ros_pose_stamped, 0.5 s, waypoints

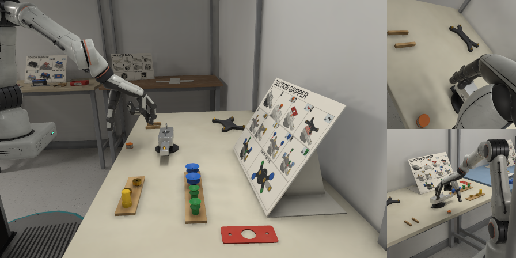R 602 -247 956, 0 0 -100, 92 40 0, 134, tips 21 -11 176, 34 144 178, 9 144 178, -14 57 94, -30 55 84. Base. Camera 696 -1262 1253, 13 94 -31, 99 -15 -2
pose: {position: {x: 0.6022, y: -0.2471, z: 0.9563}, orientation: {x: -0.546, y: -0.838, z: 0.001, w: 0.000}}
gripper: {position: 0.1340}
thumb: {thumb_x: 0.0215, thumb_y: -0.0112, thumb_z: 0.1762}
index: {index_x: 0.0338, index_y: 0.1442, index_z: 0.1784}
middle: {middle_x: 0.0088, middle_y: 0.1439, middle_z: 0.1775}
ring: {ring_x: -0.0142, ring_y: 0.0569, ring_z: 0.0942}
little: {little_x: -0.0300, little_y: 0.0553, little_z: 0.0843}
base: {forward: 0.0000, left: 0.0000, turn_left: 0.000}

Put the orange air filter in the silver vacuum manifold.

pose: {position: {x: 0.5965, y: -0.2451, z: 0.9407}, orientation: {x: -0.546, y: -0.838, z: -0.004, w: -0.005}}
gripper: {position: 0.0981}
thumb: {thumb_x: 0.0217, thumb_y: 0.0095, thumb_z: 0.1763}
index: {index_x: 0.0336, index_y: 0.1242, index_z: 0.1776}
middle: {middle_x: 0.0088, middle_y: 0.1233, middle_z: 0.1775}
ring: {ring_x: -0.0143, ring_y: 0.0570, ring_z: 0.0933}
little: {little_x: -0.0297, little_y: 0.0555, little_z: 0.0840}
